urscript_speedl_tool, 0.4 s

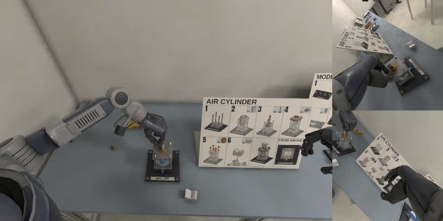R 377 377 201, 0 100 0, -26 0 97, 34, tips 15 22 125, 23 71 125, 6 71 125, -10 41 66, -21 39 60. L -37 537 363, 1 100 0, -100 1 9, 0, tips 23 -47 120, 17 -52 124, 7 -45 63, -10 -42 56, -22 -41 51. Base. Head 15 45. Camera 667, 0 71 71, 100 0 0

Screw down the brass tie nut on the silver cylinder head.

speedl(in_tool([0.000, 0.000, 0.000, 0.00, 0.00, 0.00]), a=5) # right
rq_move(164) # right
set_thumb([0.000, 0.000, 0.000]) # right
set_index([0.000, 0.000, 0.000]) # right
set_middle([0.000, 0.000, 0.000]) # right
set_ring([0.000, 0.000, 0.000]) # right
set_little([0.000, 0.000, 0.000]) # right
speedl(in_tool([0.000, 0.000, 0.000, 0.00, 0.00, 0.00]), a=5) # left
rq_move(249) # left
set_thumb([-0.002, 0.034, 0.006]) # left
set_index([-0.004, -0.037, 0.009]) # left
set_middle([0.000, 0.000, 0.017]) # left
set_ring([0.001, 0.003, 0.009]) # left
set_little([0.001, 0.005, 0.009]) # left
set_base([0.000, 0.000, 0.000])
set_head([0.00, 0.00])
